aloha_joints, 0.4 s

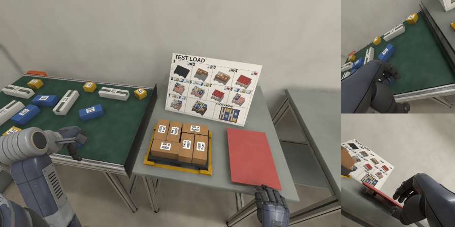R joints 68 -36 2 94 111 -76 -126, 338 -278 31, 88 -4 -47, 47 -2 88, 15, tips 15 32 124, 21 61 126, 4 62 125, -12 63 122, -27 64 109. L joints 56 13 -19 126 17 -102 -11, 373 366 134, 0 0 -100, -96 -27 0, 56, tips 15 -11 125, 21 -82 126, 4 -83 125, -12 -83 122, -28 -85 109. Torso joints 580. Base. Camera 111 11 642, 68 8 -73, 12 -99 0
[0.969, 0.224, -0.328, 2.207, 0.294, -1.788, -0.198, 0.59, 0.015, -0.011, 0.125, 0.021, -0.082, 0.126, 0.004, -0.083, 0.125, -0.012, -0.083, 0.122, -0.028, -0.085, 0.109, 1.187, -0.621, 0.029, 1.641, 1.943, -1.329, -2.198, 0.15, 0.015, 0.032, 0.124, 0.021, 0.061, 0.126, 0.004, 0.062, 0.125, -0.012, 0.063, 0.122, -0.027, 0.064, 0.109, 0.580, 0.000, 0.000, 0.000]

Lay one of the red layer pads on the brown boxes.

[1.007, 0.249, -0.287, 2.187, 0.323, -1.802, -0.228, 0.59, 0.015, -0.011, 0.125, 0.021, -0.082, 0.125, 0.004, -0.083, 0.125, -0.012, -0.083, 0.122, -0.028, -0.085, 0.109, 1.190, -0.612, 0.012, 1.629, 1.941, -1.316, -2.207, 0.15, 0.015, 0.032, 0.125, 0.021, 0.062, 0.126, 0.004, 0.062, 0.125, -0.012, 0.063, 0.122, -0.027, 0.064, 0.109, 0.580, 0.000, 0.000, 0.000]
